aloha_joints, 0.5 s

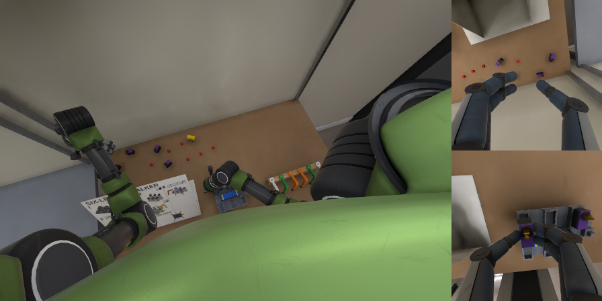R joints -37 -23 106 33 -63 117, 261 -26 100, 0 -6 -100, 1 -100 6, 15, tips 0 -17 145, 12 16 146, -12 16 146. L joints 12 10 112 -30 -97 -135, 511 360 325, -2 -4 -100, 40 92 -5, 31, tips 0 25 146, 12 -24 147, -12 -24 147. Torso joints 845. Base. Camera 87 -18 1006, 36 -12 -93, -32 -95 0
[0.205, 0.175, 1.949, -0.522, -1.690, -2.361, 0.25, 0.000, 0.025, 0.146, 0.012, -0.024, 0.147, -0.012, -0.024, 0.147, -0.650, -0.394, 1.842, 0.568, -1.097, 2.041, 0.12, 0.000, -0.017, 0.145, 0.012, 0.016, 0.146, -0.012, 0.016, 0.146, 0.845, 0.000, 0.000, 0.000]

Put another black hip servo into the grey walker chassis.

[0.205, 0.174, 1.951, -0.522, -1.690, -2.362, 0.25, 0.000, 0.025, 0.146, 0.012, -0.023, 0.147, -0.012, -0.023, 0.147, -0.655, -0.388, 1.794, 0.577, -1.053, 2.022, 0.00, 0.000, -0.007, 0.141, 0.012, 0.009, 0.144, -0.012, 0.009, 0.144, 0.845, 0.000, 0.000, 0.000]
